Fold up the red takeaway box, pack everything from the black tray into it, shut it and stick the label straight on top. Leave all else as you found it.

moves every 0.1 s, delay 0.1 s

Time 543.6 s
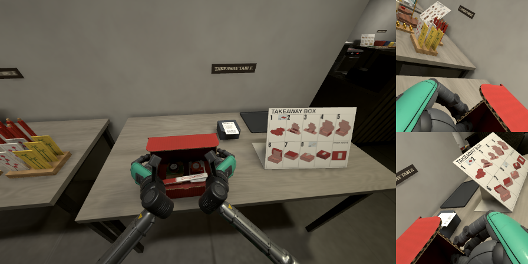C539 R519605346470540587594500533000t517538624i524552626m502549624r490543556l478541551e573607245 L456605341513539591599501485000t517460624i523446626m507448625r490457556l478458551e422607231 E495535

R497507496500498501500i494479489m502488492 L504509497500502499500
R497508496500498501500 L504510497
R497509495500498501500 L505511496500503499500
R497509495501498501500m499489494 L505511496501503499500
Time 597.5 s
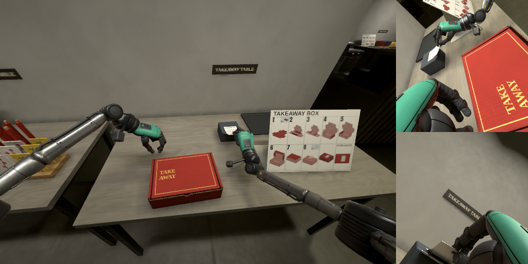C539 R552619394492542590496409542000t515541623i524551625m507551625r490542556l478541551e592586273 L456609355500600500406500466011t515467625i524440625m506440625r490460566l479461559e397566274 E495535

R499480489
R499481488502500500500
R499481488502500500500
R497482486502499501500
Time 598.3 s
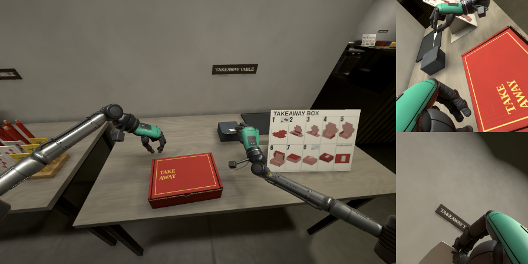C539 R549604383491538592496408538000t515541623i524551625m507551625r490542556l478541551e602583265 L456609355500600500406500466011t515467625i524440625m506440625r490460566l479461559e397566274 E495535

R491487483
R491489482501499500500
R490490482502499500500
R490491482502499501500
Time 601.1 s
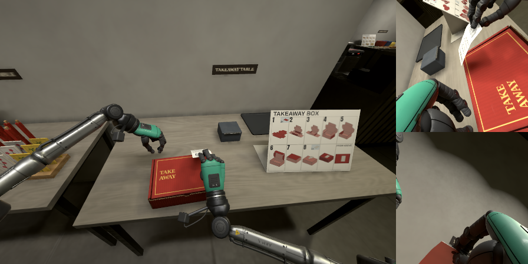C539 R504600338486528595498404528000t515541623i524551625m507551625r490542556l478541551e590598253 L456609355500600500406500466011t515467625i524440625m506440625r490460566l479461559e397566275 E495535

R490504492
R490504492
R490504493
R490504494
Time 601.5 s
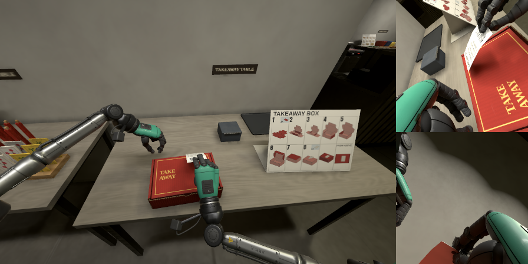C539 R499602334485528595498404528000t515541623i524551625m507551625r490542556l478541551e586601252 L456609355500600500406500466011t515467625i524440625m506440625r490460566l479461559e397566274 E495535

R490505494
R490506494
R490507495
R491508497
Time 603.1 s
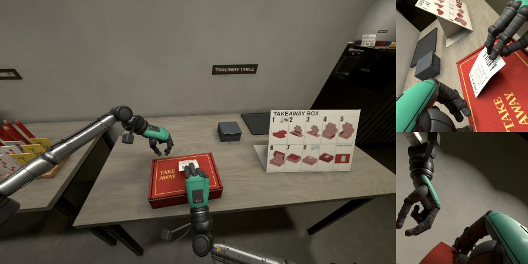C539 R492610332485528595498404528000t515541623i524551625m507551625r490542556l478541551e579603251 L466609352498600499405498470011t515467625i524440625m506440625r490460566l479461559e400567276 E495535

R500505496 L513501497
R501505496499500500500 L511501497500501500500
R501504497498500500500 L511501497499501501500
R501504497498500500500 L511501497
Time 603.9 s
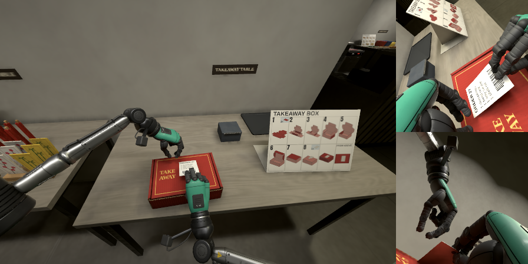C539 R492614329485534593497406534000t515541623i524551625m507551625r490542556l478541551e580604249 L476611350497600499404497474011t515467625i524440625m506440625r490460566l479461559e405568279 E495535

R501502499496500499500 L512503499500501500500
R500502499496500500500t501513495r500501500 L512502499
R500502499496500500500 L511502499
R500503499496500499500 L511502500
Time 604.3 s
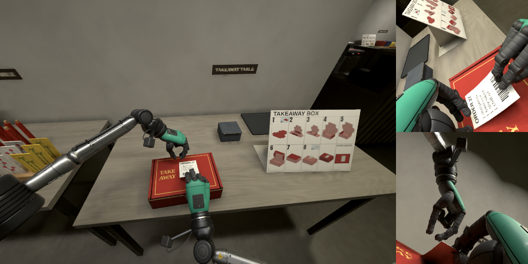C539 R493616329485539591497408539000t515541623i524551625m507551625r490543556l478541551e580604248 L480612349497600499403497474011t515467625i524440625m506440625r490460566l479461559e407569280 E495535

R500502499497500499500e503499502 L512503500
R501502500497500499500 L511504501
R500502501496500500500 L511504501
R500502500496500500500 L511503501
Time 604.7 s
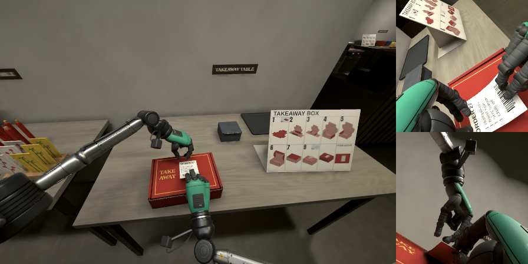C539 R493617328485544588496410544000t515541623i524551625m507551625r490543556l478541551e581603248 L486613349497600499403497474011t515467625i524440625m506440625r490460566l479461559e411570282 E495535

R500501500496500499500 L511503501
R500501500496500499500 L509503500
R500501500497500499500 L506502499
R500501500498500500500
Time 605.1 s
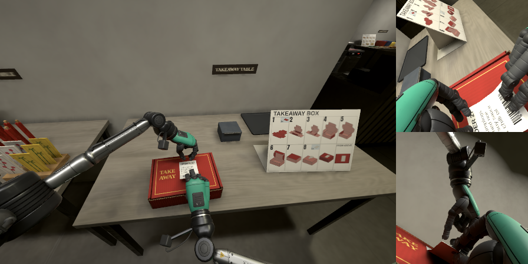C539 R493618328486549586495413549000t515541623i524551625m507551625r490543556l478541551e581603248 L489615350497600499403497475011t515467625i524440625m506440625r490460566l479461559e413570283 E495535

hold
hold
L500503500
L500506500
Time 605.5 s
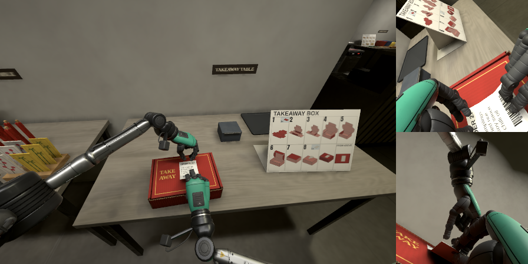C539 R493618328486550585495414550000t515541623i524551625m507551625r490543556l478541551e582603248 L490615350497600499403497474011t515467625i524440625m506440625r490460566l479461559e413571283 E495535

L500508499
L499509498e499500500
L499510499
L499509500
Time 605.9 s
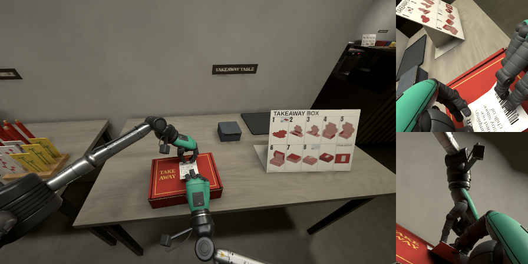C539 R493618328486550585495413550000t515541623i524551625m507551625r490543556l478541551e581603248 L490619349497600499403497474011t515467625i524440625m506440625r490460566l479461559e413571283 E495535

L500507499
L500504499
L500503500
L500503500
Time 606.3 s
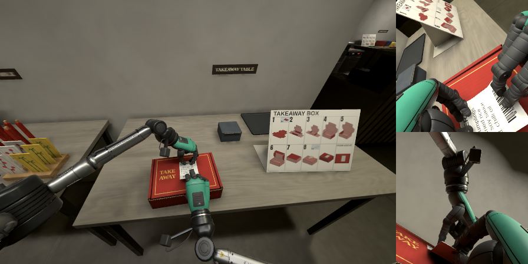C539 R493618328486550585495413550000t515541623i524551625m507551625r490543556l478541551e581603248 L489622349497600499403497474011t515467625i524440625m506440625r490460566l479461559e413572282 E495535

L501503500
L500503500
L500503500
hold
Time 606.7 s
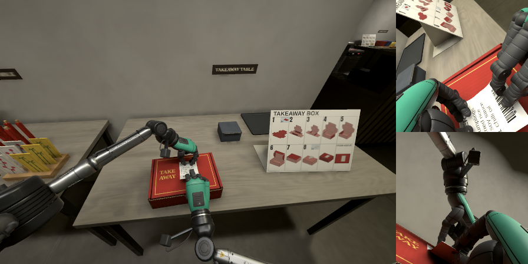C539 R493618328486550585495413550000t515541623i524551625m507551625r490543556l478541551e581603248 L490622349497600499403497475011t515467625i524440625m506441625r490460566l479461559e413573282 E495535

L499503500
Lm500498501
hold
hold
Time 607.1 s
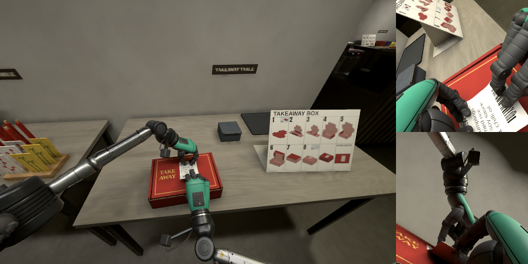C539 R493618328486550585495413550000t515541623i524551625m507551625r490543556l478541551e581603248 L490622349498600499403498475011t515467625i524441625m506441625r490460566l479461559e413573282 E495535

Li500498501
hold
Lm501497501
Li501498500
Rt501510497i499495498m499495498
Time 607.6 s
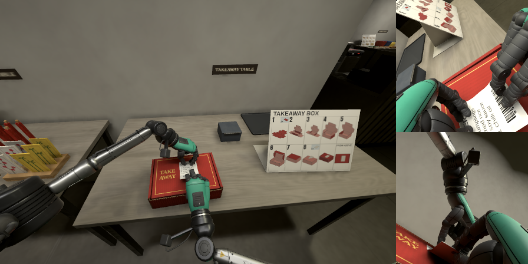C539 R493618328486550585495413550000t515541623i524551625m507551625r490543556l478541551e581603248 L490622349498600499403498475011t515467625i523441626m506440625r490460566l479461559e413573282 E495535

R500499500t500503499i500498499m500498499 L500504500
R500498500t500499500i500501500m500501500 L500505499
R501498500t500499500i500501500
R501499499t500498500i500502500m500502500 Li500498501
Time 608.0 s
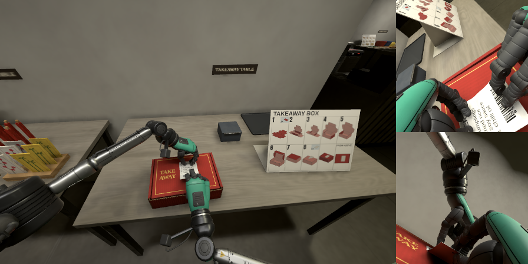C539 R493618328486550585495413550000t515539624i524551625m507552625r490543556l478541551e582603248 L490622349498600499403498474011t515467625i524440625m507440625r490460566l479461559e414573282 E495535

R501499497t500498500i500503500m500503500
R500499496t500494500i500508500m500508500r500499501l500499501 Lm499497502
R500499494t499494499i500508500r500498504l501497503
R501499492t499497499i500504500m500503500r500499503l500498505 Li500497501
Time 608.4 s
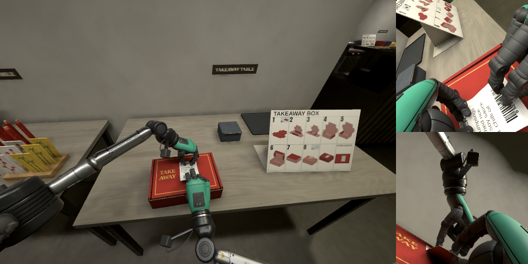C539 R493618327486550585495413550011t515532624i524558625m507559625r490542558l478540552e582603247 L490622349498600499403498475011t515467625i524441625m506440625r490460566l479461559e414573282 E495535

R501499490t500496499i500503500m500502500r500499503
R501499490r500499505l500500502
R501499491l501500502 Lt500500499
R502498491t500498500i500503500m500503501r500500504
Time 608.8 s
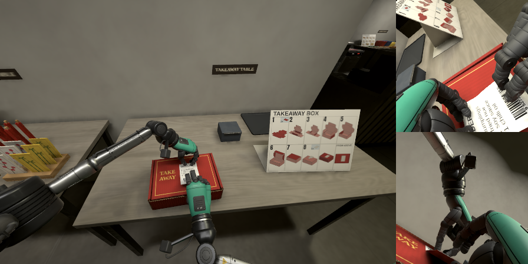C539 R493618325486550586495413550018t515528624i524561625m507560625r490540562l478539556e583603246 L490622349498600499403498475011t515467625i524440625m506440625r490460566l479461559e413573282 E495535

R503496488499500499500r500500502l500500502 Lm501497501
R503495486498500499500t501496500i500504500m500505500r500500502l500500502
R504494484497500499500 Lt500500501
R505493483497500498500t501496500i500504500m500504500l500500502
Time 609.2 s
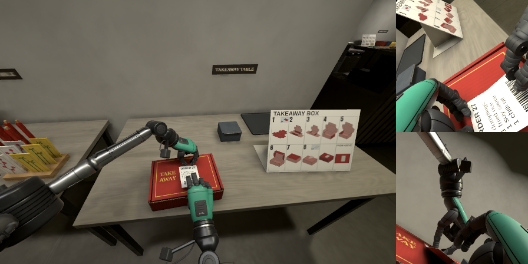C539 R495616320486551585494414551024t515525624i524564625m507564625r490540565l479539558e585603244 L490622349498600499403498475012t515467624i524440625m507439625r490460566l479461559e413573282 E495535

R506493483497501498500t500495500i500503500m500503500
R506493485497501499500t500495500i500504500m500503500
R505495489498501499500
R503497493499500499500 Lm500498502
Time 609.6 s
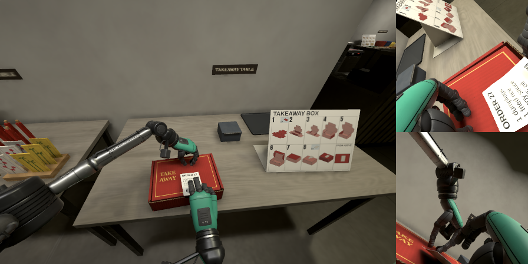C539 R497613313488555582493417555033t515520624i524568625m507568625r490540566l478539560e588602240 L490622349498600499403498475012t515466625i523440626m507439625r490460566l479461559e413573282 E495535

hold
Rt500501500
Li501497500m500498501
Rt500502500
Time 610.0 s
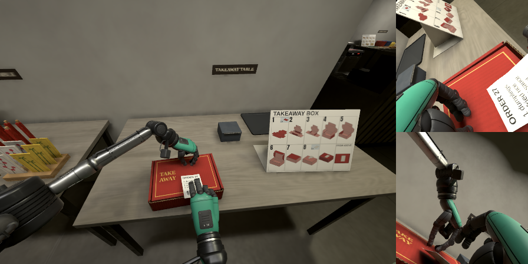C539 R498613311488556582492417555035t515520624i524569625m507569625r490540566l478539560e589601239 L490622349498600499403498475012t515467625i524440625m506440625r490460566l479461559e413573282 E495535

L498505500499500501500
Rt500502501
Rt500502501 Li500499501
R499500501 Li500500501
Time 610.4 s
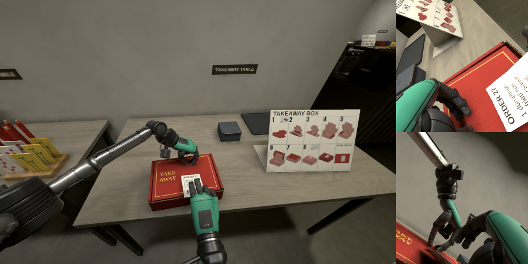C539 R498613312488556582492417555033t515521624i524569625m507569625r490540566l478539560e589601239 L490622349498600499403498475012t515466625i524438625m507439625r490460566l479461559e413573282 E495535

hold
Lm499499502
Rt499501500
Li500501500
R500500501 L498504500
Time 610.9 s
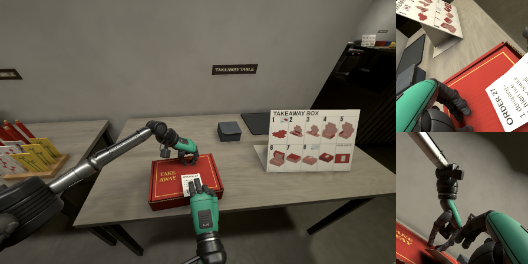C539 R498613312488556582492417555032t515523625i524569625m507569625r490540566l478539560e589601239 L490622349498600499403498475012t515466625i524439626m506440626r490460566l479461559e413573282 E495535

R500498501501500499500t500500499 L498502500m500498501
R499496502501500498500 L498499500
R498494502502500497500t500499499 L499496500
R498492502502500496500 L500493500m501500500
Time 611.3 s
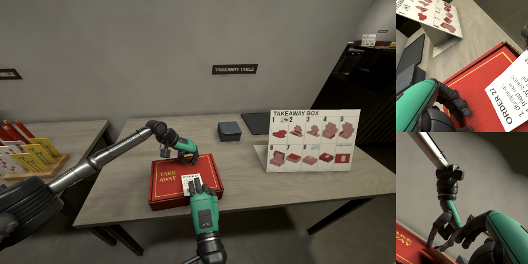C539 R498612312489555583491417555031t515523624i524569625m507569625r490540566l478539560e589601239 L490622349497600499403497475012t515466625i524440626m506439626r490460566l479461559e413573282 E495535

R498492502502500497500t500499500 L500491500m501501499
R499492502503500497500 L500491500
R499492502503500497500 L500491500500499500500m500501499
R498492502502500497500e498500506 L500491500
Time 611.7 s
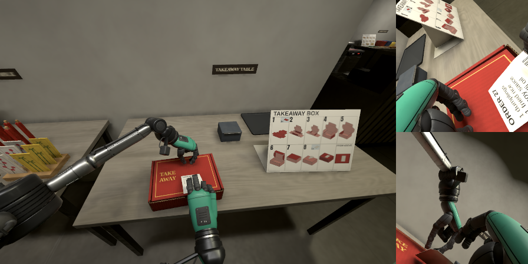C539 R497608313493552585486415551032t515522624i524569625m507569625r490540566l478539560e588602240 L490618349497600499403497474012t515466625i524440626m507439626r490460566l479461559e413571283 E495535

R498493502502501497500 L500491500
R498494502502500497500 L500492500
R498496501502500497500t501500501 L500494500
L500496500
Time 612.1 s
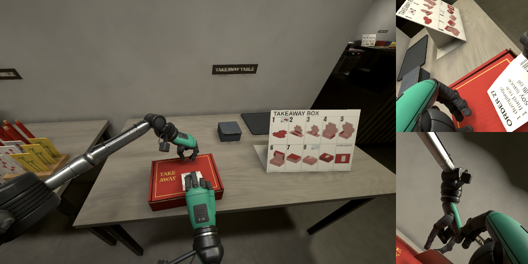C539 R496605314495550586482414549032t515522624i524569625m507569625r490540566l478539560e587602241 L490615349497600499404497474012t515466625i524440626m506440625r490460566l479461559e412570283 E495535

R500499500
hold
hold
hold
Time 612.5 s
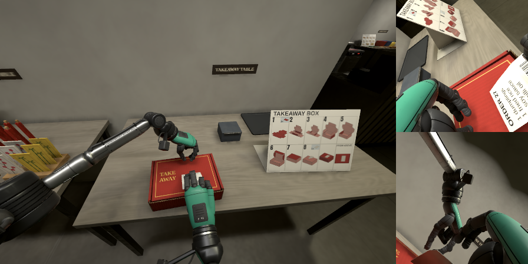C539 R496605314496550587482414548032t515522625i524569625m507569625r490540566l478539560e587602241 L490614349497600499404497474012t515466625i524440626m506440625r490460566l479461559e412570283 E495535

hold
hold
R500500499
hold
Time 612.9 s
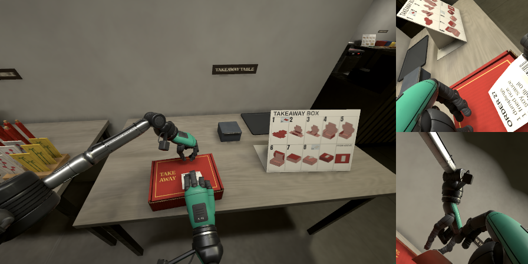C539 R496605314496550587482414548032t515522625i524569625m507569625r490540566l478539560e587602241 L490614349497600499404497474012t515466625i524440626m506440625r490460566l479461559e412570283 E495535

Rt499499499
hold
hold
hold
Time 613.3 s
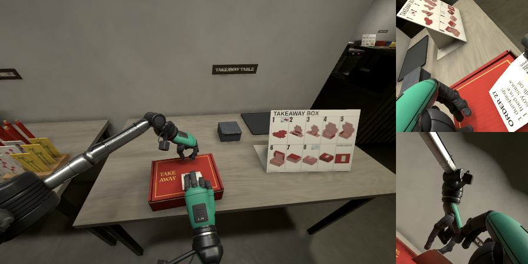C539 R496605314496550587482414548033t515521624i524569625m507569625r490540566l478539560e587602241 L490614349497600499404497474012t515466625i524440626m506440625r490460566l479461559e412570283 E495535

hold
Rt500501500
hold
R500500501t500501501
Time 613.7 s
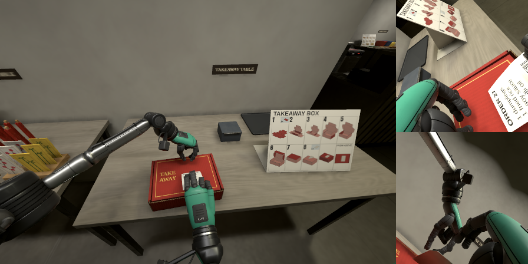C539 R496605314496550587482414548033t515521624i524569625m507569625r490540566l478539560e587602241 L490614349497600499404497474012t515466625i524440626m506440625r490460566l479461559e412570283 E495535

R499500506
R497500511
R495500516
R495501518t501501500
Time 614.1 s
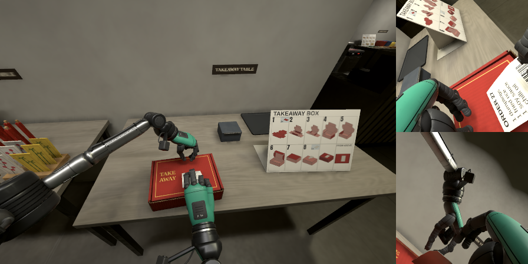C539 R495605316496550587482414548032t515522625i524569625m507569625r490540566l478539560e586602243 L490614349497600499404497474012t515466625i524440626m506440625r490460566l479461559e412570283 E495535

R497502514
R499501509
R499501506
R498501505t500500499
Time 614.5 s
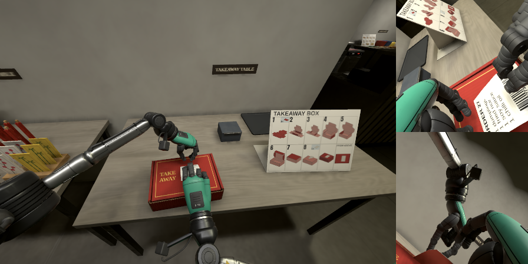C539 R494606323496550587482414548032t515523625i524569625m507569625r490540566l478539560e583603245 L490614349497600499404497474012t515466625i524440626m506440625r490460566l479461559e412570283 E495535

R498500506t500499499
R498500506
R498501506
R498501506500500501500
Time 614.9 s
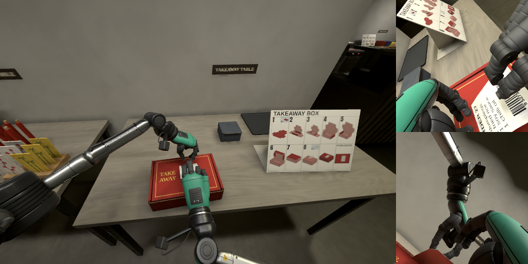C539 R493606325496550587482414548032t515522624i524569625m507569625r490540566l478539560e582603247 L490614349497600499404497474012t515466625i524440626m506440625r490460566l479461559e412570283 E495535

R498501506
R499502506
R499503506t499500501
R498503505
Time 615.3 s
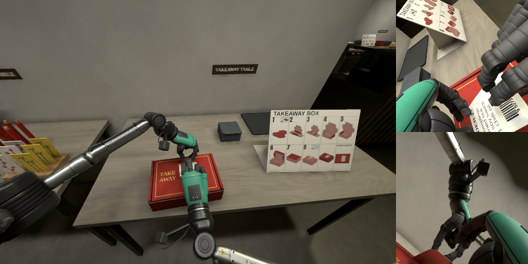C539 R493607328495550587483414548033t515522624i524569625m507569625r490540566l478539560e581604248 L490614349497600499404497474012t515466625i524440626m506440625r490460566l479461559e412570283 E495535

R499502503
R500503502t500501500
R500503500499500500500
R500503499
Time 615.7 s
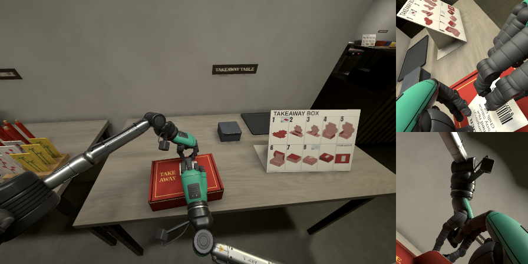C539 R492608330495550587482414548032t515522625i524569625m507569625r490540566l478539560e580604248 L490614349497600499404497474012t515466625i524440626m506440625r490460566l479461559e412570283 E495535

R500503498498500499500 L500501500
R500504498497500499500 L500502499
R501505498496500499500 L500502499499500500500
R501506498495500499500 L500503499
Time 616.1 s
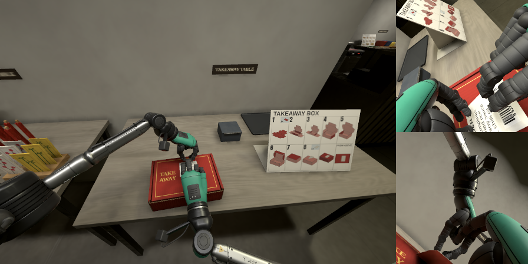C539 R492610329496553585482416551032t515522625i524569625m507569625r490540566l478539560e580604248 L490615349497600498404497474012t515466625i524440626m506440625r490460566l479461559e413570283 E495535

R500506498494500499500 L501503499498500500500
R500506499494500499500e500500502 L500503498
R500506499494500499500 L500503499499500499500
R500506500493500499500 L500503499499500499500
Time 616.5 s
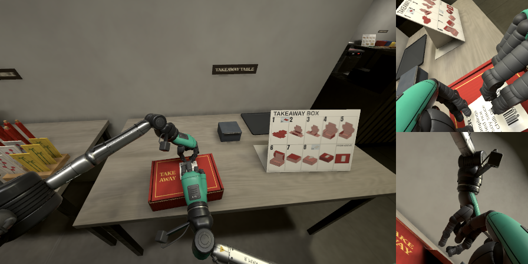C539 R492613328497560580480421558032t515522625i524569625m507569625r490540566l478539560e580604248 L490616348497600496404496474012t515466625i524440626m506440625r490460566l479461559e413571283 E495535

R500506500493500499500t500499500 L500503499
R500505500494500499500 L500503499499500500500
R500504501496500499500 L500502499
R500503501497500499500 L500501499499500500500
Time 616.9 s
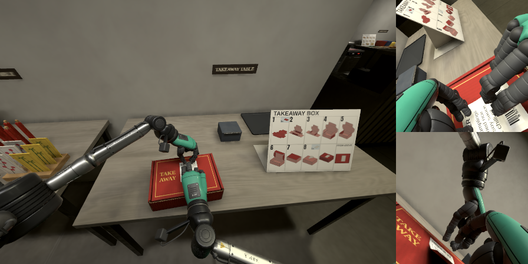C539 R492616328498567574479427566033t515521625i524569625m507569625r490540566l478539560e580604247 L490618348498600495404497474012t515466625i524440626m506440625r490460566l479461559e413571283 E495535

R500501501
hold
hold
Rt500500499
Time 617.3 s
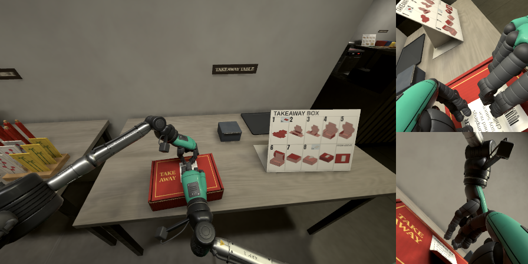C539 R492617328498569573479429567033t515521625i524569625m507569625r490540566l478539560e580604248 L490618347498600494404496474012t515466625i524440626m506440625r490460566l479461559e413571283 E495535

L501501499
L501503499
L500506499
Rt500501500 L500506499
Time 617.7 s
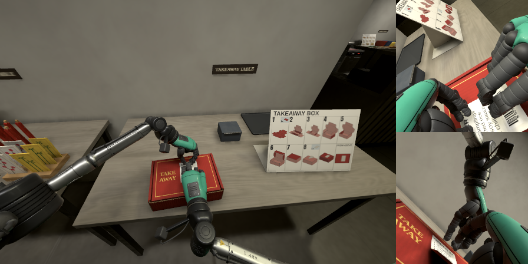C539 R492616328498569573479429567033t515521624i524569625m507569625r490540566l478539560e580604248 L490619347498600494404496474012t515466625i524440626m506440625r490460566l479461559e413572283 E495535

L500506500
Rt501501501 L500506500
L500505500
L500504500
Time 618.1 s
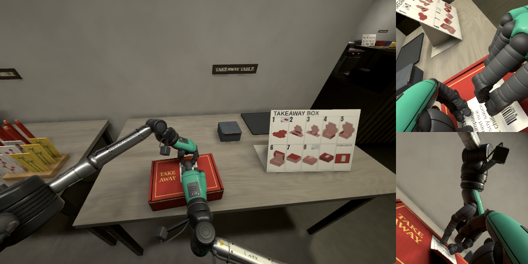C539 R492616328498569573479429567032t515522624i524569625m507569625r490540566l478539560e580604248 L490622347498600494404496474012t515466625i524440626m506440625r490460566l479461559e414573282 E495535

L500504500
L500505499
L499506499
Rt499500500 L499507500i500499500
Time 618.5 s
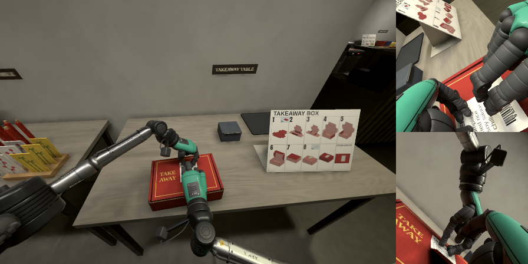C539 R492616328498569573479429567032t516522625i524569625m507569625r490540566l478539560e580604248 L490622347498600494404497474010t515466625i524441626m506441624r490460566l479461559e414573282 E495535

L499508500
L498509499m500497502
Li500498500
Rt499499500
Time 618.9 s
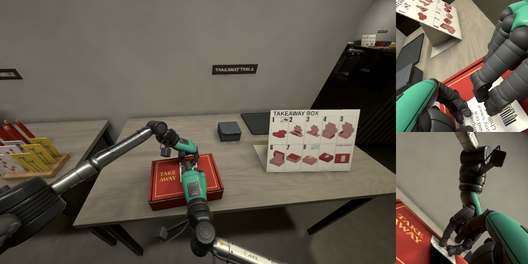C539 R492616329498569573479429567032t515522625i524569625m507569625r490540566l478539560e580604248 L490622348499600495403497474010t515466625i524441625m506441624r490460566l479461559e414574283 E495535

Lt500500499m500496502
Lm500496503
hold
L498508500i500498501m500495503
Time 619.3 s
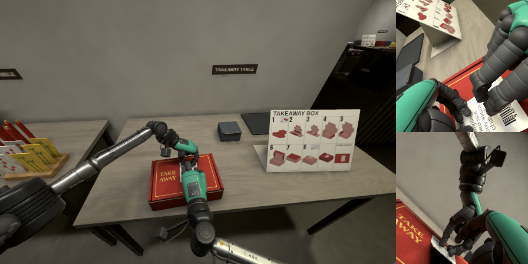C539 R492616328498569573479429567032t515522625i524569625m507569625r490540566l478539560e580604248 L491623348499600495403497474010t515466624i523441625m506442624r490460566l479461559e414574282 E495535

Lt500497499i500499500m500498501
Lt501492498i500502500m500501500r500500498l500500498
Lt501487496i499504499m500504499r500500497
Lt501486495i499506498m500505498r500500497l501500497
